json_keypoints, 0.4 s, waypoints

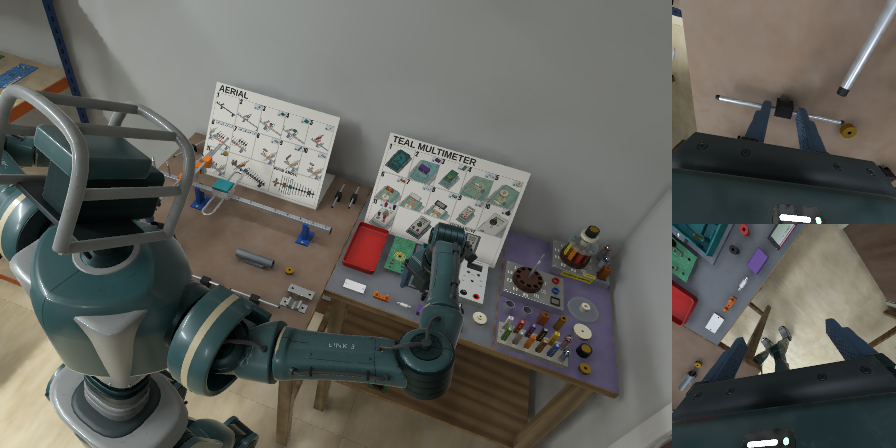R 459 -440 182, 0 0 -100, -39 -92 0, 110. L 343 358 36, 0 0 -100, 25 -97 0, 36. Base. Camera -242 -517 1056, 64 30 -71, 52 -85 11
{"right": {"points": [459.7, -440.2, 302.0, 484.4, -379.9, 182.1, 434.2, -499.8, 181.9]}, "left": {"points": [343.0, 357.8, 155.9, 349.7, 330.6, 35.9, 335.6, 384.5, 35.9]}, "base": [0.0, 0.0, 0.000]}

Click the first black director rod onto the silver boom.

{"left": {"points": [342.9, 358.0, 155.0, 346.7, 342.4, 35.1, 338.7, 373.1, 35.0]}}
